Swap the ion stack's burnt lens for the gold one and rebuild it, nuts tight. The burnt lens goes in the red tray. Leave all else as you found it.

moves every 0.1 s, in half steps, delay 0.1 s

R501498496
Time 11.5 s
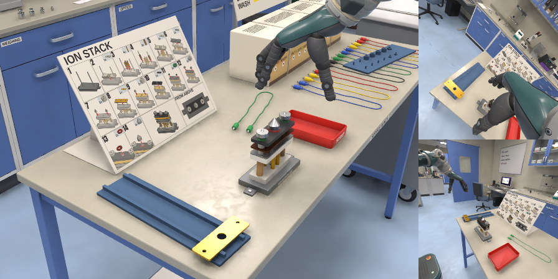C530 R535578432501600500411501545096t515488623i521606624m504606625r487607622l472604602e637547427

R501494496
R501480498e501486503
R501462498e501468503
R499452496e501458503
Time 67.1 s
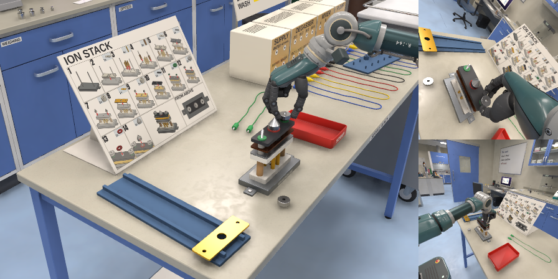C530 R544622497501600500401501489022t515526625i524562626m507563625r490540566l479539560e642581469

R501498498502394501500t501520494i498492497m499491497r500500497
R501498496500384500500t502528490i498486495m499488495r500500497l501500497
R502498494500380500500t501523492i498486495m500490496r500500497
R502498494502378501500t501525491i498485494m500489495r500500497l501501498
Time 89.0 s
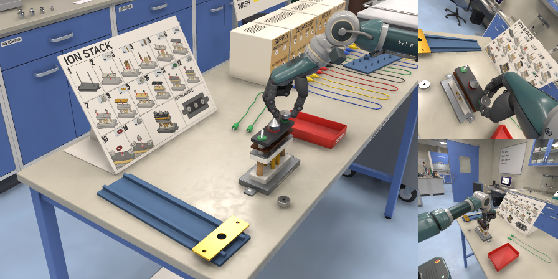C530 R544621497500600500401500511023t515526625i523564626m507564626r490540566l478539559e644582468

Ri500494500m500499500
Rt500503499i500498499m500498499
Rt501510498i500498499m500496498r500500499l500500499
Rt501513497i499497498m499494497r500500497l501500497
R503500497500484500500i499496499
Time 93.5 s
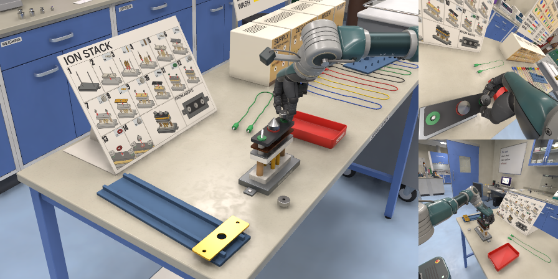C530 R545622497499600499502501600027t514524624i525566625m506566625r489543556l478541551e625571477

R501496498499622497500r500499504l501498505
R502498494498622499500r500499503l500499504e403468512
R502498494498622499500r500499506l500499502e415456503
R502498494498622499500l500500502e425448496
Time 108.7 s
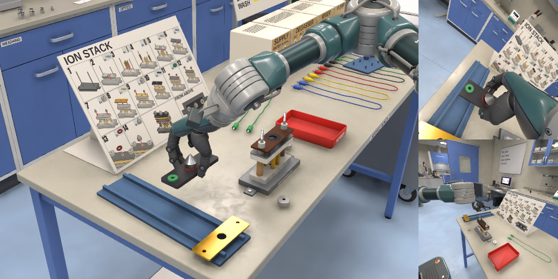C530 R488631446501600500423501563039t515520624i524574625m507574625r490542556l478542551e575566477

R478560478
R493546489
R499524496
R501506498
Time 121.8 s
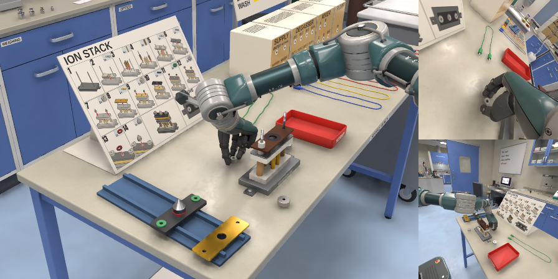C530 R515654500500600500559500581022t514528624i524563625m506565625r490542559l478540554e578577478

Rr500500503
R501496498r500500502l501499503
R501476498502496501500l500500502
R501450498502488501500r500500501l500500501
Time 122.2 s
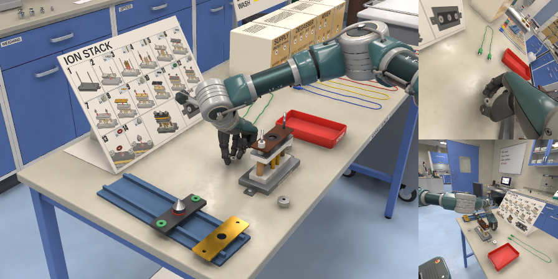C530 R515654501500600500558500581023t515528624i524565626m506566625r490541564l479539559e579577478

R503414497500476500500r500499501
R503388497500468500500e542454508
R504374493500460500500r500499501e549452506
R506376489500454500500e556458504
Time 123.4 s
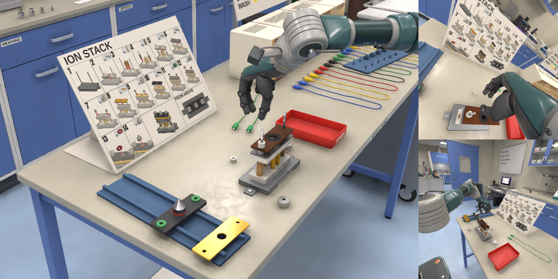C530 R527613479500600501430500572023t515528624i524565626m506566625r490540566l478539559e628572476

R510548478497474501500
R503562491
R501558496
R501542498500500500500
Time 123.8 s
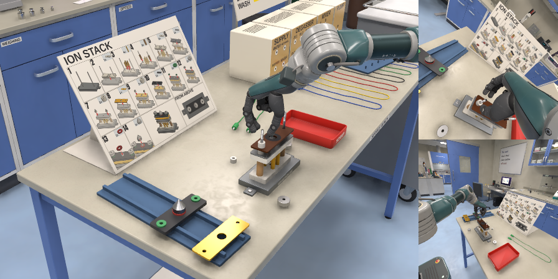C530 R529624475500600500419500559023t515528624i524565626m506566625r490540566l478539559e631574475

R501522498
hold
R501500496
hold
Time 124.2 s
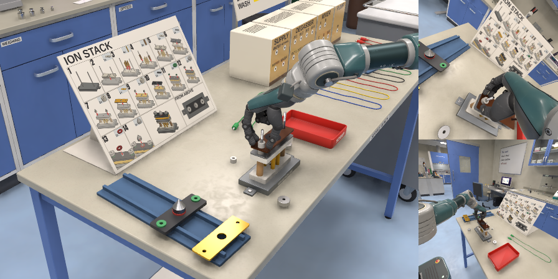C530 R529628476500600500419500559023t515528624i524565626m506566625r490540566l478539559e631574475

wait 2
Rt500505500i500494500m500495500
hold
Rt500505500i500493500m500495500
Rt500505500i500493500m500495500
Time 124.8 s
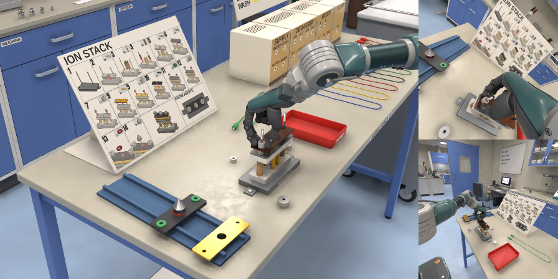C530 R529628476500600500419500559013t515532625i524559626m506561625r490540566l478539559e631574475

Rt500505500i500493500m500495500
Rt500501500i499497499m500499500
Rt500506498i499496498m500498498
Rt501512496i498495497m500496497r500500497l501500498
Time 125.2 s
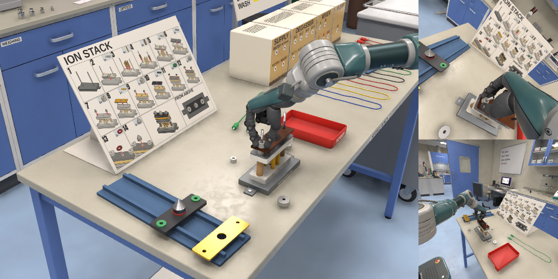C530 R529628476500600500419500559009t515533625i524556626m506559626r490540566l478539559e631574475

Rt501515495i498493497m499494497
Rr500500497l501500497
Ri499493498m500493498r500500497
Rl501500498
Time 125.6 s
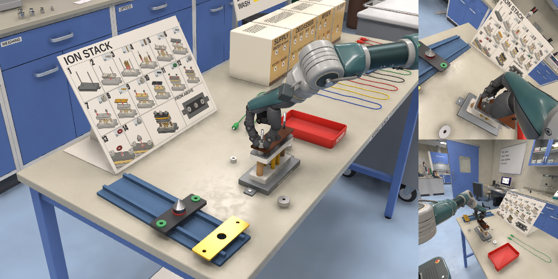C530 R529628475500600500419500559007t515535624i524555625m506559625r490540562l479539556e631574475

R500494500m500493497r500500497l500500498
R501486498
R501472498r500501497l500501498
R503456499
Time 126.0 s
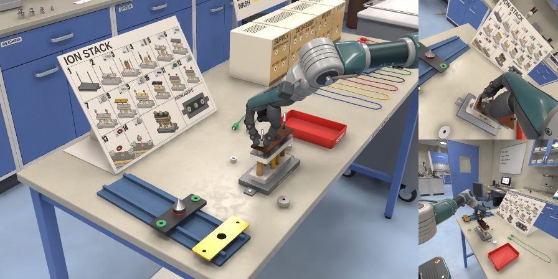C530 R529626475500600500419500559006t516535624i524554626m506558625r490540559l479540554e631574475

R501444496i498495498r500501498l500501498
R501438496
R498444489
R490462473r500501499l500501499
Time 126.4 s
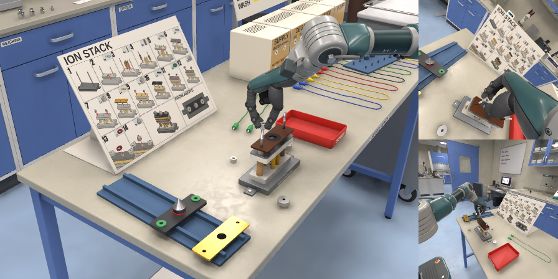C530 R529614475500600500419500559006t515535624i524554626m506558625r490541557l478541552e631573475

R479482451
R464498425e447472514
R460514413r500501499e433470517
R464532425
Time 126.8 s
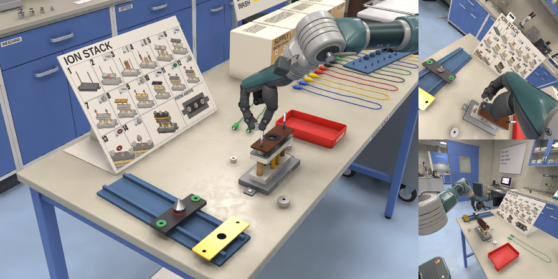C530 R522613462500600500419499559006t515535624i524554625m506558625r490542556l478542551e619568478

R475562443
R486590468
R494612485
R500622494
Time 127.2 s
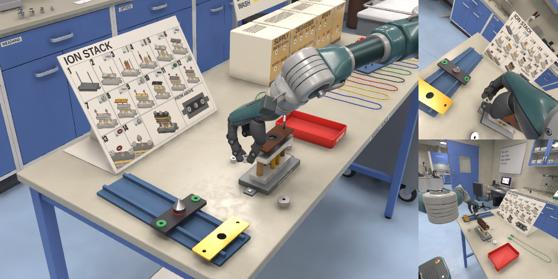C530 R518631454500600500419500559006t515535624i524554625m506558625r490542556l478542551e610570480

R501614496
R501590498500500500500e480520504
R501562498
R499538497
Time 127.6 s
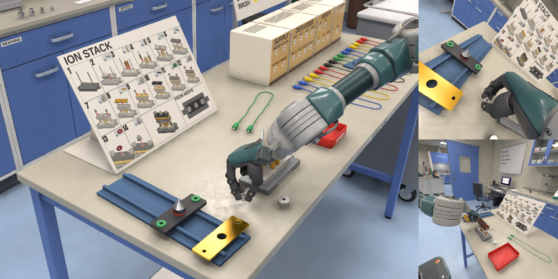C530 R518651454500600500419500559006t515535624i524554625m506558625r490542556l478542551e605575481

R501524496
hold
R501500498
hold
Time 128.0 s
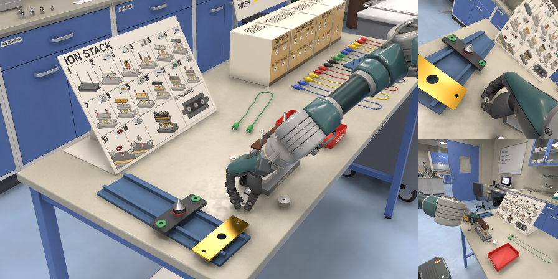C530 R518654454500600500419500559006t515535624i524554625m506558625r490542556l478542551e605576481

hold
R501498498501500503500t500508498i500497499m500496498
R501498496503500505500t500501500i500499500m500499500
Rt500499500i500501500m500501500
R501494498t500499500i499502500m500501500
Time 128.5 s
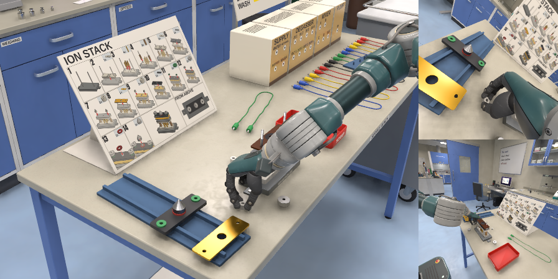C530 R518654454498600501419498559008t515534625i524555626m506559626r490542556l478542551e605577481

R501474498t500499500i499502500m500502500
R503446499502500501500t500498500i500503500m500503500
R503414497t500493500i500510500m500508500r500499502l500499502
R503390497t500488500i500515500m500512500r500499504l501498503
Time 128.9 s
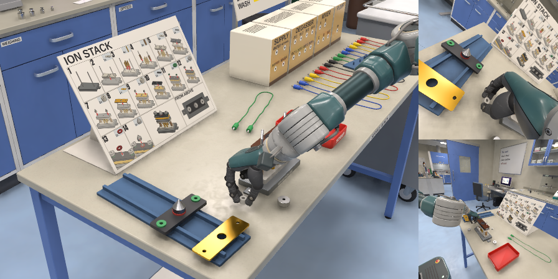C530 R518646454498600502419497559014t515532625i524558626m506562626r490542556l478542551e609574480

R503380499t500485500i500517500m500515500r500497505l501498505
R505382504t500486500i500515500m500513500r500499506l500500504
R514402520l500500502
R525426538r500501503l500500502
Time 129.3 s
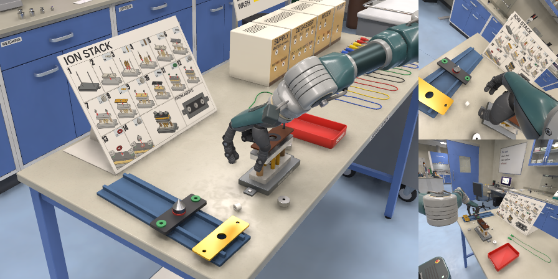C530 R519622455497600502419497559049t515515625i524578626m506580626r490540563l478540556e615569479

R540454564r500500502
R550474584r500500502l500500502
R556488597
R555496595
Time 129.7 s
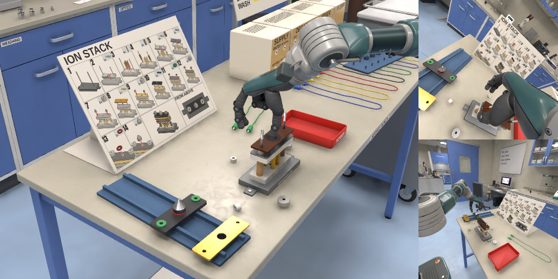C530 R528613470498600501419497559054t515512625i524581626m506581626r490540565l478540559e632573475

R544510576l501499501
R529522552
R516546529e523516487
R507564511
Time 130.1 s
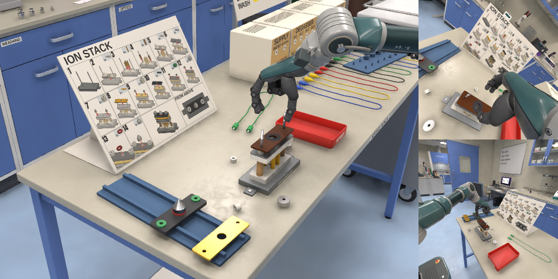C530 R536616485498600501419498559054t515512625i523581626m506581626r490540566l479539560e640577470

R502562501
R501550498
R501538496
R501526496
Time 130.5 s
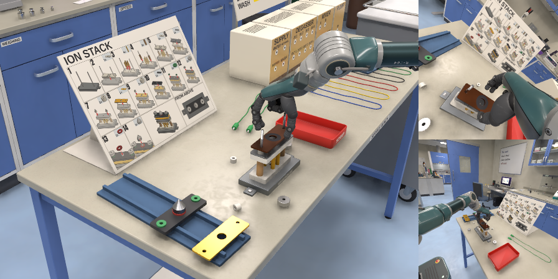C530 R537629486498600501419498559054t515512625i523581626m506581626r490540566l479539560e641577470

R501514496
hold
hold
hold
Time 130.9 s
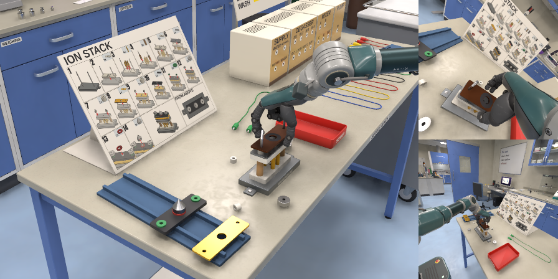C530 R537632486498600502419497559054t515512625i523581626m506581626r490540566l479539560e641577470

Rt500505500i500495500m500494500
Rt500511500i500490500m500489500
Rt500505499i500498499m500498499
Rt500500499i500498500m500499500
Rt500505499i500495499m500496499l500500499
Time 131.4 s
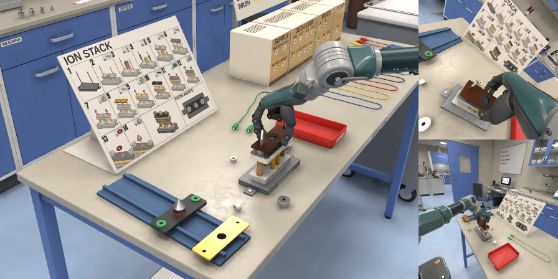C530 R537632486498600502419497559044t515518624i524576625m506576625r490540566l479539560e641577470

Rt501512498i500491499m500492498r500500497l500500498
Rt501518497i499490498m500490497l501500497
Rr500500497
Rr500500497l501501497
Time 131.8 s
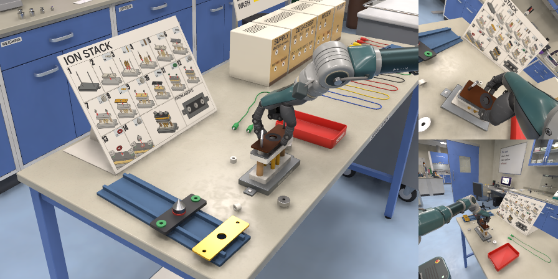C530 R537632486498600502419497559039t515519624i524573625m507573625r490540563l479539557e641577470

hold
Rr500500497l500500498
Rr499500497l500500498
hold
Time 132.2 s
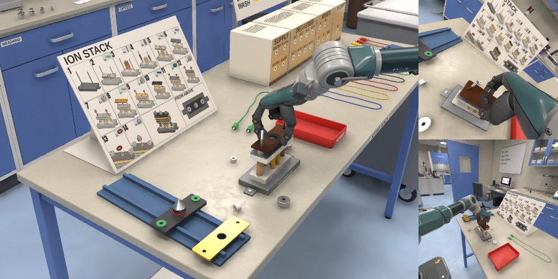C530 R537632486498600502419497559039t515519624i524573625m507573625r490540559l479539554e641577470

R501496496r500501498l500501498
R501492498
R501484498
R501474496m499492498r499501499l500501499
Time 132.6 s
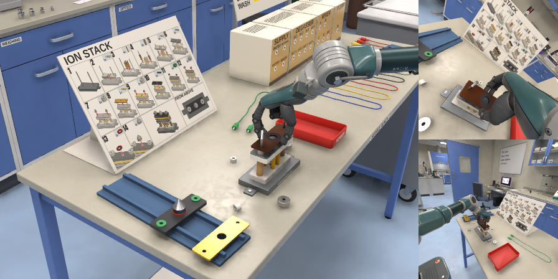C530 R537630486498600501419498559039t515519624i524573625m507573625r490541558l479540552e641577470

R499468496
R501466496
R501472496t502517496r500501499l500501499
hold
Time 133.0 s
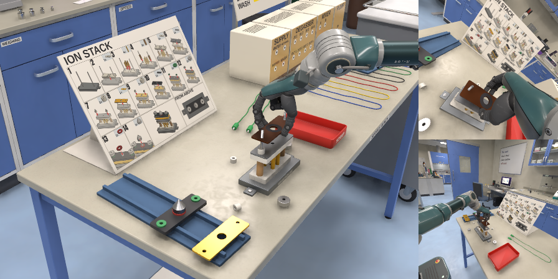C530 R537624486498600502419497559039t515520624i524573625m506574625r490542557l478542551e641577470

hold
R501496498
hold
R501490496
R501478496
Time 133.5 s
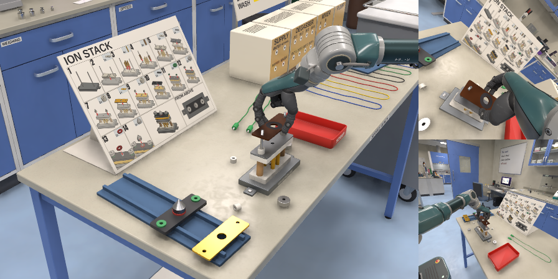C530 R537624486498600501419498559039t515520624i524573625m506574625r490542556l478542551e641577470

R501464496
R501456496
R503456499500502500500
R506460506500508500500
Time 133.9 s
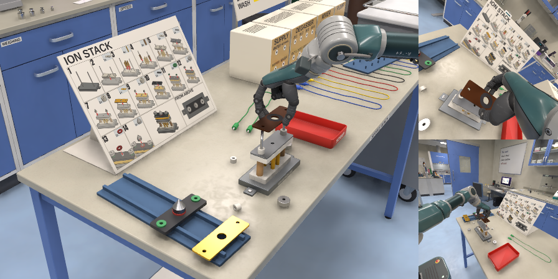C530 R537617486498600501419497559039t515520624i524573625m506574625r490542556l478542551e641577470

R513470517500518500500
R523482531500530500500
R535494548500544500500
R546498564500558500500
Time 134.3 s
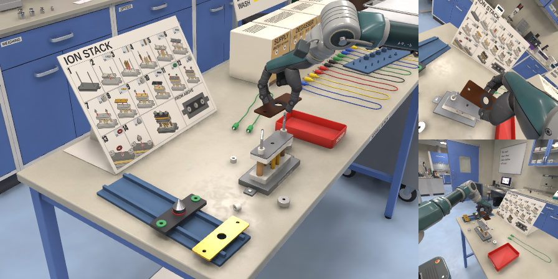C530 R540612492498600502430497572039t515520624i524573625m506573625r490542556l478542551e641577470

R556500578500572500500
R563504589500582500500
R565518594500586500500
R562536593501586498500
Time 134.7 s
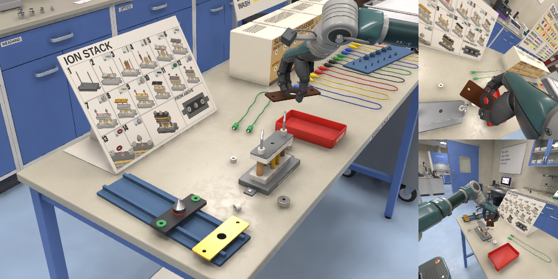C530 R553613509499600502477498597039t515520624i524573625m506573625r490542556l478542551e640576470

R560550586501584498500
R555554580501578498500t500517497r500501500
R550554570501568498500
R540548558500558500500
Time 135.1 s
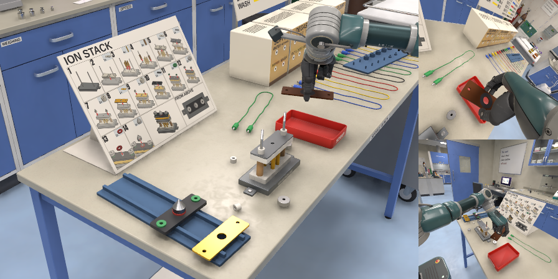C530 R565623528501600502535498594039t515519624i524573625m506573625r490543556l478542551e634575474

R528548541500542500500
R519556525501526498500
R511556510503514499500
R504550501
